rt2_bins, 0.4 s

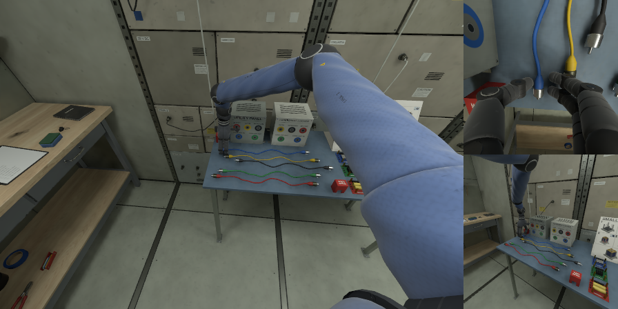R 943 -104 23, 0 2 -100, -97 23 0, 28, tips 0 -26 176, 15 24 178, -15 25 178. Base. Camera 137 -21 758, 71 -11 -70, -16 -99 0

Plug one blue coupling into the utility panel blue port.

0 128 128 128 128 128 128 223 128 133 128 128 122 128 128 123 128 128 128 128
